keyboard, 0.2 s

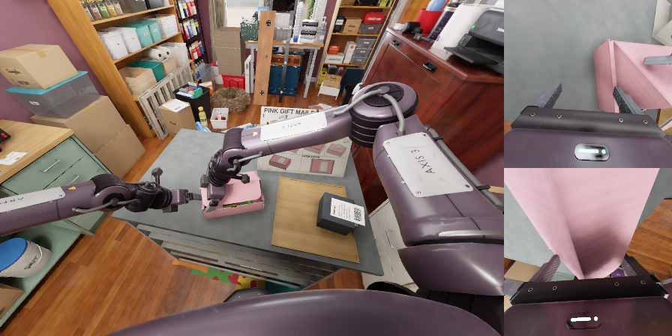R -163 525 336, -45 89 9, 16 18 -97, 110. L -250 576 340, 29 84 45, 95 -32 0, 100. Base. Head -9 49. Camera 648, 0 75 66, 100 0 0

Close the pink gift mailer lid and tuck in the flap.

R> a8 r37 w14 i9 e1 j4 x2 L> a1 f2 w2 l2
